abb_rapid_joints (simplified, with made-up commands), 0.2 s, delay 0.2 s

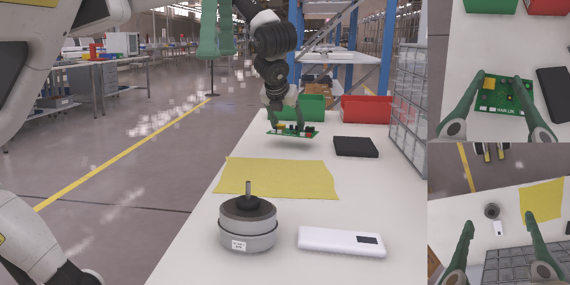R joints 168 0 -117 97 -57 43 -172, 512 -12 1103, 0 0 -100, 0 100 0, 124. L joints -43 144 39 94 -76 -21 45, 603 564 861, 17 65 -74, 97 -26 0, 68. Torso joints 391. Camera 650 -626 1122, -22 94 -27, 97 23 -1
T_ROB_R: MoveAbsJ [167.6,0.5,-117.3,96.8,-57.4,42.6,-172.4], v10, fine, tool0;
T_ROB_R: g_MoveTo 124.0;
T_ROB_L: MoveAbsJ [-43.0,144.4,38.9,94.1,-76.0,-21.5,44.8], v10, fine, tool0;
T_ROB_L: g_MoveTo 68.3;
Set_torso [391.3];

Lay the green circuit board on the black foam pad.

T_ROB_R: MoveAbsJ [167.7,0.6,-117.3,96.9,-57.4,42.5,-172.3], v10, fine, tool0;
T_ROB_L: MoveAbsJ [-42.1,144.7,39.1,93.7,-76.5,-20.6,44.3], v20, fine, tool0;
T_ROB_L: g_MoveTo 54.6;
